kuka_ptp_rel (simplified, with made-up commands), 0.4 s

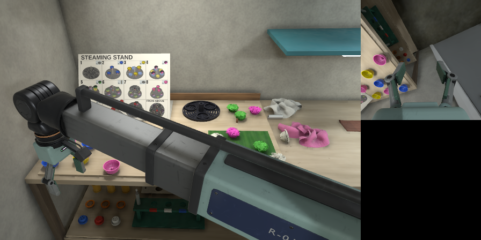R joints 4 97 65 167 0 -97 -1, 734 -42 975, 0 0 -100, 4 100 0, 73. Torso joints 630. Base. Camera 272 268 1456, 35 -76 -55, -91 -40 -3

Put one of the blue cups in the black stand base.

PTP_REL {A1 6.00, A2 -2.77, A3 38.0, A4 35.4, A5 0.08, A6 3.10, A7 -2.16}
